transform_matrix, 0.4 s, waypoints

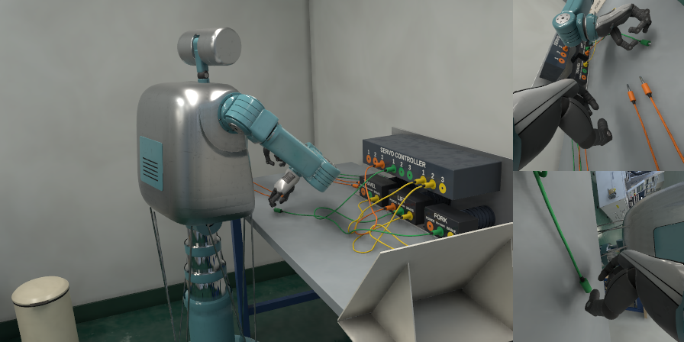R 302 -23 29, -12 48 -87, -97 -24 0, 12, tips 17 28 107, 17 66 108, 6 43 74. L 449 160 111, 24 8 -97, -30 95 0, 13, tips 18 -27 107, 17 -66 108, 7 -44 74. Base. Camera -723 -1485 653, 52 81 -26, 83 -56 -7
right matrix: 0.208 -0.971 -0.120 0.302 -0.842 -0.240 0.483 -0.023 -0.498 0.001 -0.867 0.029; gripper: 0.012; thumb: 0.017 0.028 0.107; index: 0.017 0.066 0.108; middle: 0.006 0.043 0.074
left matrix: -0.923 -0.300 0.242 0.449 -0.289 0.954 0.079 0.160 -0.254 0.004 -0.967 0.111; gripper: 0.013; thumb: 0.018 -0.027 0.107; index: 0.017 -0.066 0.108; middle: 0.007 -0.044 0.074
base: 0.000 0.000 0.000

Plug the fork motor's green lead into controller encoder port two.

right matrix: 0.214 -0.969 -0.123 0.302 -0.837 -0.247 0.488 -0.022 -0.503 -0.001 -0.864 0.002; thumb: 0.018 0.027 0.107
left gripper: 0.012; thumb: 0.018 -0.027 0.106
